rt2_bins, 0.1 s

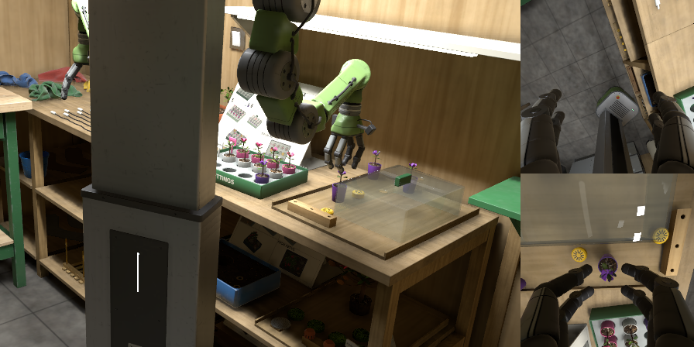R 438 -301 961, 0 0 -100, -89 46 0, 41, tips 18 -29 146, 18 28 147, -18 29 146, -18 -29 146. L 332 461 1076, 0 0 -100, 64 -77 0, 126, tips 18 74 147, 18 -74 147, -18 -74 147, -18 74 147. Base. Camera -1144 -560 1473, 90 29 -33, 33 -94 8

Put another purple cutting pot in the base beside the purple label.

0 128 127 124 128 128 128 172 128 128 128 128 128 128 128 128 128 128 128 128 128 128 128 128 128 128 0 128 128 128 128 128 128 128 128 128 128 128 128 128 128 128
